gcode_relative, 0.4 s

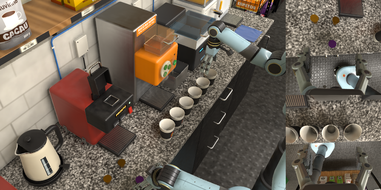R 515 -241 200, 0 0 -100, 0 -100 0, 104. L 441 451 120, 54 -20 -82, -9 -98 18, 104. Camera 99 959 1177, 41 -59 -70, -82 -57 0

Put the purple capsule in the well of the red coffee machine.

T2 G91 G1 X8.6 Y-4.1 Z-9.5 A1.8 B1.8 C0.8 S90.0
